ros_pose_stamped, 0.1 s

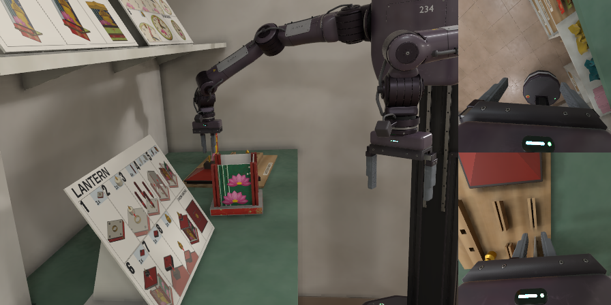R 260 -761 67, 0 0 -100, 56 -83 0, 26. L 503 144 160, 0 0 -100, 0 -100 0, 110. Base. Camera 1336 541 479, -65 -72 -25, -73 68 -7
right_pose: {position: {x: 0.2599, y: -0.7614, z: 0.0667}, orientation: {x: -0.956, y: -0.294, z: 0.001, w: 0.000}}
right_gripper: {position: 0.0264}
left_pose: {position: {x: 0.5029, y: 0.1436, z: 0.1600}, orientation: {x: -1.000, y: 0.000, z: 0.001, w: 0.000}}
left_gripper: {position: 0.1100}
base: {forward: 0.0000, left: 0.0000, turn_left: 0.000}

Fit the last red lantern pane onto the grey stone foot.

right_pose: {position: {x: 0.2522, y: -0.7650, z: 0.0661}, orientation: {x: -0.956, y: -0.294, z: 0.001, w: 0.000}}
left_pose: {position: {x: 0.5031, y: 0.1436, z: 0.1599}, orientation: {x: -1.000, y: 0.000, z: 0.001, w: 0.000}}
